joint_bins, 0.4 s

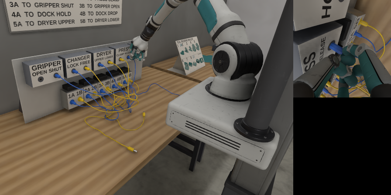R joints 31 46 78 -146 -37 -17, 729 -301 232, 49 10 -87, -71 63 -33, 28, tips 0 29 99, 10 2 144, 16 22 108, -1 10 144, 15 4 119. Torso joints 784. Base. Camera -81 675 593, 51 -74 -45, -80 -60 9

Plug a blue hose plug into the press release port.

130 121 141 134 132 119 45 128 128 128 128 128 128 128 128 128 128 128 128 128 128 128 128 129 128 128
